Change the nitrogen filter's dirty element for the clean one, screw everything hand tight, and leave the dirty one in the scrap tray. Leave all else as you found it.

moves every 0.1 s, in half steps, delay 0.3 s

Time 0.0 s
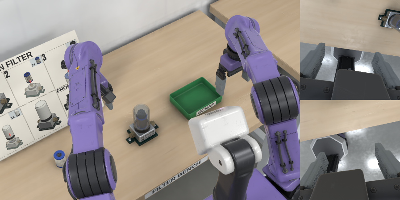C549 R559765494498600501582501557094e563689414 L455755459500600502582499557094e467700376

hold
B503500494
B510500479
B519499460
R503504506 L501502508 B526499447
L503504510 B527499446
B522499456
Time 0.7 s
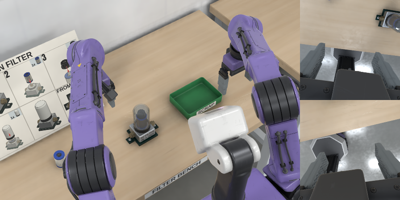C549 R565764495499600501585500552094e564690416 L459755465500600503585499552094e466700383

B513500473
L499494490
R497494492
hold
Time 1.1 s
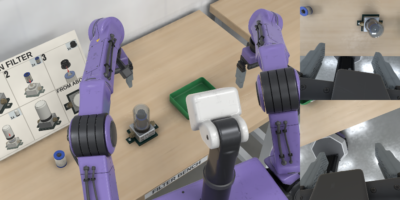C549 R578765501499600501591501541094e567689420 L470756485500600501591500541094e466700401

L498502500
hold
hold
hold
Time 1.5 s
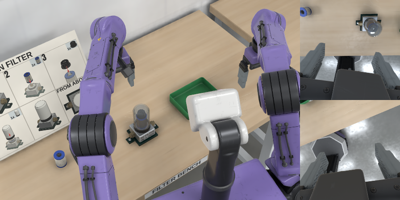C549 R578765500499600501591501541094e567689420 L469755484500600502591499541094e466700400

L500500498500502500500
L502506502500516500500
L507514505500530500500
L511518509500542500500
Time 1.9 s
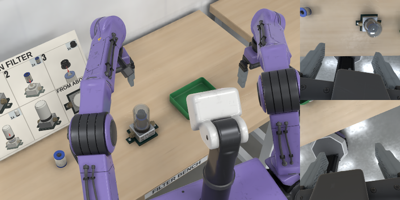C549 R578765500499600501591501541094e567690421 L469755483500600502591499541094e465700400

L511520509500546500500
L511520509500548500500
L511520507500546500500
L511520507500546500500
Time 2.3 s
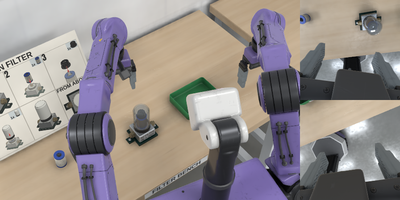C549 R578765500499600501591501541094e567690421 L470758485500600502597499522094e464701402

L511520507500546500500
L511520507500548500500
L511520509500548500500
L511520509500548500500
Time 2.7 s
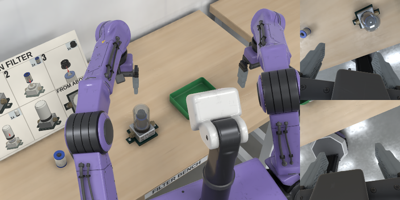C549 R578765500499600501591501541094e567689420 L472761486501600502600499495094e463702403

L511518509500546500500
L511520507500546500500
L511520507502546500500
L511520507500548500500
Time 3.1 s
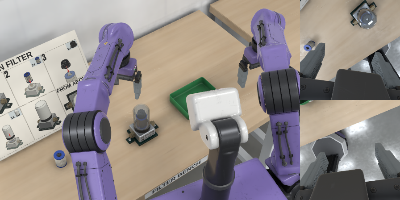C549 R578765500499600501591501541094e567689420 L474764487501600501595499468094e461704405

L511520507500548500500
L511518509500548500500
L511520509500546500500
L511520509500546500500
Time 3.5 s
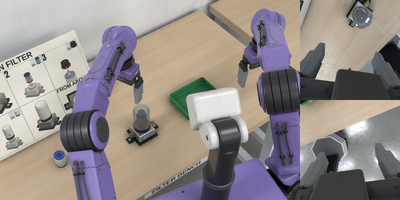C549 R578765500499600501591501541094e567689421 L475768488501600501583499444094e460706407

L511520507500546500500
L511520507500548500500
L511520507502548500500
L511520509500548500500e485520514
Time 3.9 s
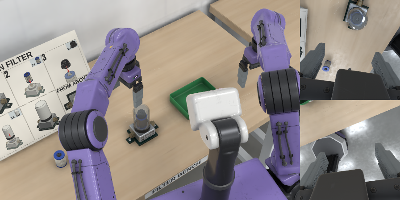C549 R578765500499600501591501541094e567690421 L477771490501600500565499424094e458709409

L511520509500546500500
L511520509500546500500
L511520509500546498500
L509520509500548500500
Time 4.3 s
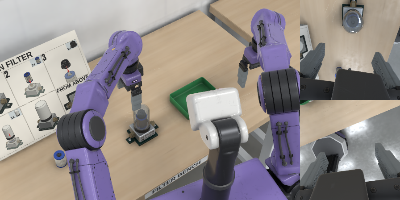C549 R578765500499600501591501541094e567689421 L478774491501600500541499409094e456712412

L509518507500544500500
L507514505500532500500
hold
hold
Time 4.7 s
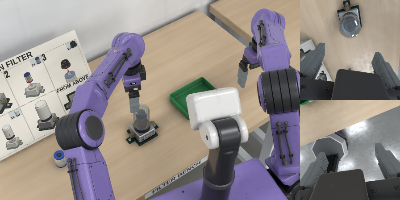C549 R578765500499600501591501541094e567689421 L480778493502600499515499401094e455715414

hold
hold
L502504500500516500500
L502508502500530500500
L504512502500544500500
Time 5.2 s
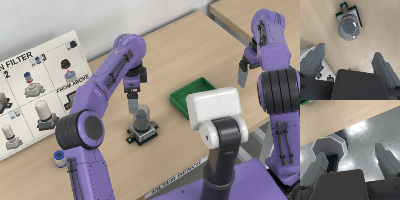C549 R578765500499600501591501541094e567689421 L480779494502600499508499400094e455716415

L504510504502548500500
L504510504500548500500
L504510504500548500500
L504510504500548500500
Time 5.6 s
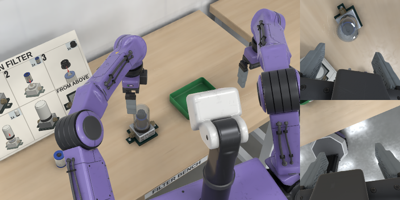C549 R578765500499600501591501541094e567689421 L481780494502600499488499401094e454718415

L504512504500548500500
L504512502500548500500
L504510502500548500500
L504510502500548500500e487520507
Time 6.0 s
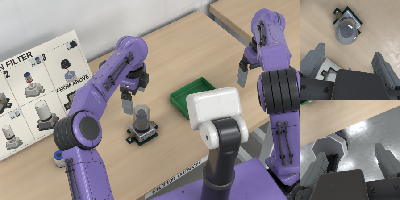C549 R578765500499600501591501541094e567689421 L482782495501600498461499408094e453720417

L506510503500548500500
L504510504500548500500
L504512504500548500500
L504512504500548500500
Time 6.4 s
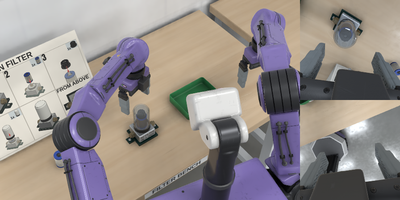C549 R578765500499600501591501541094e567689421 L483783495501600498437499422094e451723418

L506512503500548498500
L504510504502548500500
L504512504502548500500
L504510504500548500500
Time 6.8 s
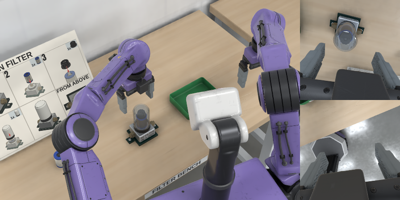C549 R578765500499600501591501541094e567689421 L483785496500600498418499443094e450726419

L504510504500548500500
L504510504500548500500
L504512504500548500500
L504512502500548500500e493524507
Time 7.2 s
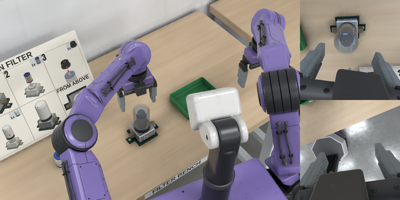C549 R578765500499600501591501541094e567689421 L484787497500600498405499468094e450728420

L506512501500548500500
L506510501500548500500
L504510504500548500500
L504510504500548500500
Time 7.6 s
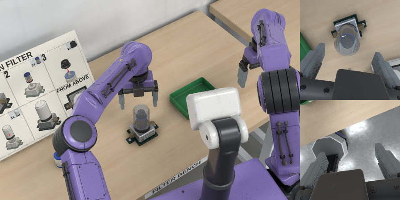C549 R578765500499600501591501541094e567690421 L485789498499600498400499495094e449732421

L504512504500548500500
L506512501500548500500
L506510501500544500500
L504508502500532500500
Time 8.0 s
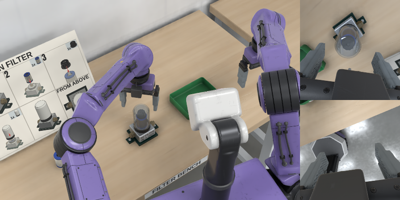C549 R578765500499600501591501541094e567690420 L486791498498600498403499523094e449735423

hold
hold
hold
hold
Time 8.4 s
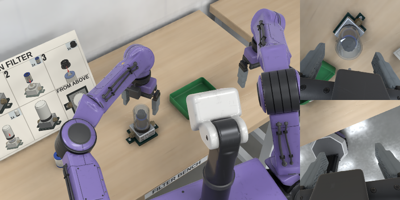C549 R578765500499600501591501541094e567690420 L487792498498600498409499543094e449737423

L500512496500500500494
L499524494500500500488
L499534492
L499536490500500500497
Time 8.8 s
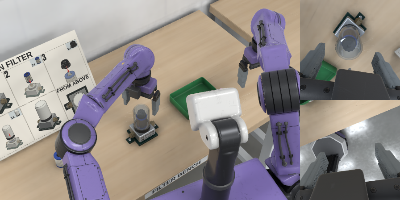C549 R578765500499600501591501541094e567690420 L487793498498600499410499543088e449737423

L499538492
L499538494500500500496e488522501
L502538498
L502538500500500500497
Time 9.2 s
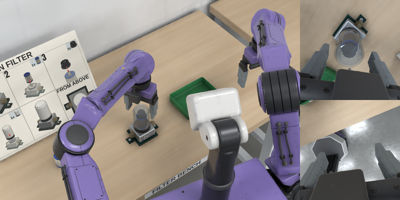C549 R578765500499600501591501541094e567690420 L487799497498600499410499543079e447739423

L502538500
L500536500
L500526500
hold
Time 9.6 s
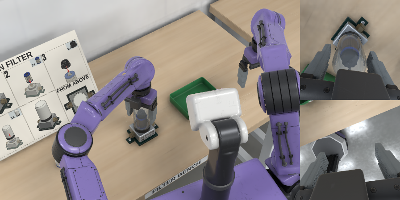C549 R578765500499600501591501541094e567690420 L487805497498600498410499543072e446742424

hold
hold
hold
L500498498500500500460
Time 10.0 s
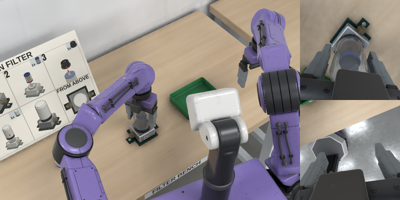C549 R578765500499600501591501541094e567690420 L487808497498600498410499543072e446744424

L500500498500500500460
L500500500500500500460
L500500500500500500490
L500500500500500500490
L500500500500500500490
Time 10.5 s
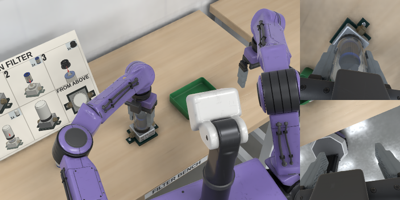C549 R578765500499600501591501541094e567690420 L487808497498600498410499543056e446743424

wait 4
L500500500500484500500
L500500500500468500500
L500500500500454500500
L502500500500450500500
L502500500500450500500
L502500500500450500500
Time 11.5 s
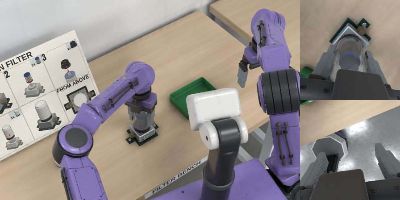C549 R578765500499600501591501541094e567690420 L487808497498600498406499535056e446742424

L502500500500450500500e500492498
L502500500500450500500
L500500500500450500500
L500500500500454500500
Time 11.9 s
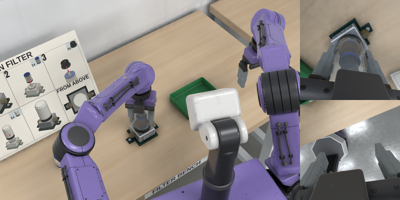C549 R577765500499600501591501541094e567690420 L487808497499600498400499507056e447740424

L500500500500468500500
hold
L502500500500494500500
hold
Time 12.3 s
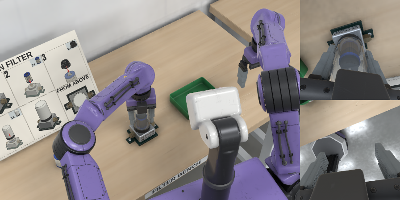C549 R578765500499600501591501541094e567689421 L487808497499600498402499479056e448739424

hold
hold
L502500500500468500500
L502500500500436500500
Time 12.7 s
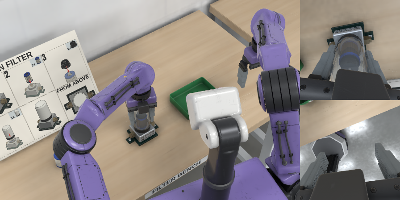C549 R577765500499600501591501541094e567689421 L487808497500600498403499475056e448738424

L502500500500412500500
L502500500500404500500e514478495
L502500500500402500500
L502500500500402500500
L502500500500402500500
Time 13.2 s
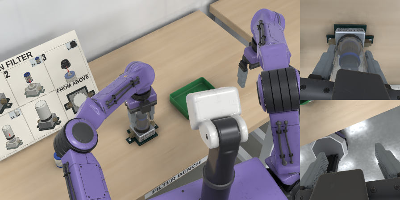C549 R577765500499600501591501541094e567689421 L487808497500600498417499444056e450735423

L502500500500402500500
L502500500500400500500e520480496
L502500500500400500500
L502500500500402500500
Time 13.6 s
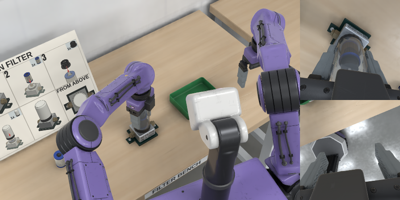C549 R577765500499600501591501541094e567689421 L486808496502600498460499408056e453731423

L502500500500402500500
L502500500500402500500
L502500500500402500500
L502500500500402500500e526484497
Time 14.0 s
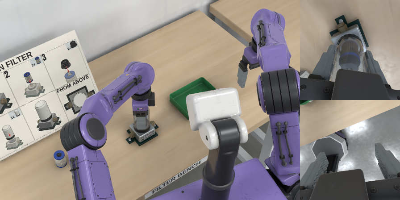C549 R577765500499600501591501541094e567690421 L486808496502600499516499401056e457728422

L502500500500406500500
L502500500500432500500
hold
hold
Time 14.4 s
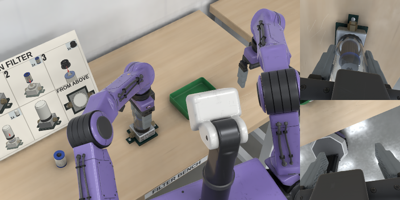C549 R578765500499600501591501541094e567690420 L487808495502600501566499425056e461725421

hold
hold
L502500500500462500500
L502500500500422500500
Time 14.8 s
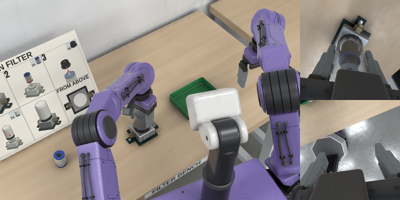C549 R577765500499600501591501541094e567690420 L487808495502600501582499442056e462724421

L502498500500392500500
L502498500500382500500
L500498500500380500500e520494498
L500498500500378500500e512498501
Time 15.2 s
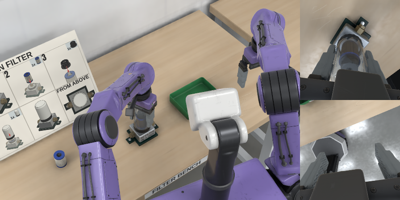C549 R577765500499600501591501541094e567690420 L487808495502600502593499464056e465722421

L500498500500378500500e502500502
L500498500500378500500e502500502
L500498500500378500500e504498502
L500498500500378500500e502500502
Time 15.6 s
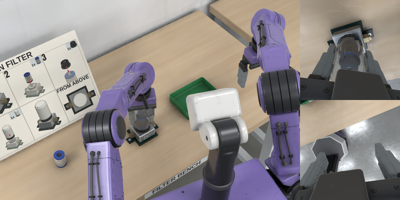C549 R578765500499600501591501541094e567690420 L488808495500600502595499532056e468721420

L500498500500378500500e498500502
L500498500500380500500e500500500
L500496500500380500500e500500500
L500496500500378500500
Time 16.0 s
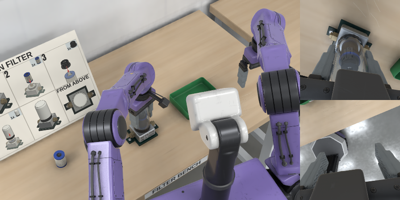C549 R578765500499600501591501541094e567689420 L488808496499600502552499586056e469721420

L500496500500378500500
L500496500500384500500
L500496500500418500500
L500496500500454500500
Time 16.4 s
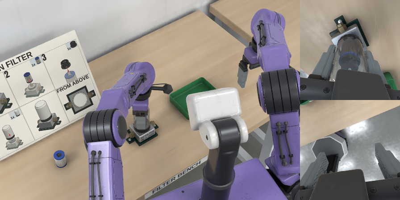C549 R578765500499600501591501541094e567690421 L488808496498600501485499599056e471721420

hold
hold
hold
hold
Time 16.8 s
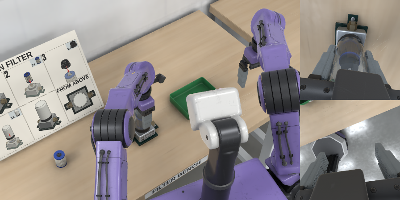C549 R578765500499600501591501541094e567690421 L488808497498600500444499583056e474720420

L500498500500500500514
hold
L500500500
L500502498500508498500
L500502498500546500500e478504502
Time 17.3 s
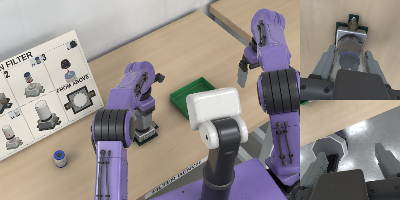C549 R578765500499600501591501541094e567689421 L488807497498600500443499582070e474720420

L500500498500590500500
L500500500500626500500
L500500500500640500500
L500500500500642500500
